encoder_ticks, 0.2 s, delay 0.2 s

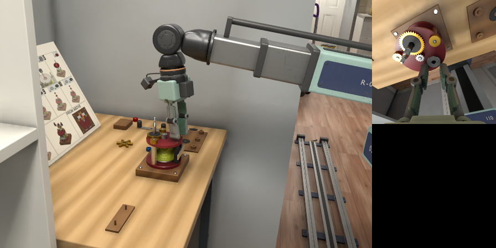R joints 3 97 89 89 4 -106 28, 649 -18 107, -14 8 -99, -50 -87 0, 23. Torso joints 620. Base. Camera 557 847 466, 8 -93 -36, -99 -10 4
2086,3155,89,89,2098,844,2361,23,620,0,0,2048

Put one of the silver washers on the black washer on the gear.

2085,3150,88,88,2098,849,2361,38,620,0,0,2048
